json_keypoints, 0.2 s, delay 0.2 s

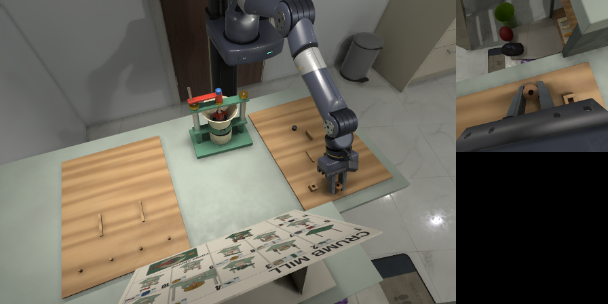R 827 -3 870, 45 0 -89, 0 -100 0, 26. Base. Camera 1036 -458 1582, -53 22 -82, 37 93 0
{"arm": {"points": [773.0, -3.2, 977.4, 827.4, 19.8, 870.5, 827.3, -25.8, 870.4]}, "base": [0.0, 0.0, 0.000]}

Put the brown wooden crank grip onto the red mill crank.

{"arm": {"points": [772.9, -3.3, 982.3, 827.5, 6.9, 875.4, 827.4, -13.1, 875.3]}, "base": [0.1, 0.1, 0.000]}
